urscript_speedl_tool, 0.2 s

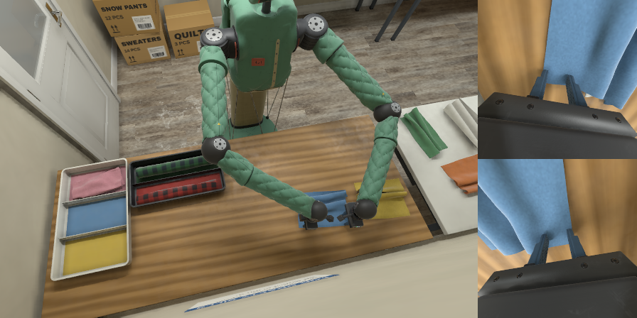R 337 1252 250, -1 100 0, 5 0 -100, 36. L 546 1253 260, -1 100 0, -5 0 100, 36. Base. Camera 1272, 1 90 43, 100 -1 0

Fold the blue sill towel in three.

speedl(in_tool([-0.001, 0.001, 0.006, 0.00, 0.00, 0.00]), a=5) # right
rq_move(171) # right
speedl(in_tool([-0.001, -0.001, 0.006, 0.00, 0.00, 0.00]), a=5) # left
rq_move(172) # left
set_base([0.000, 0.000, 0.00])
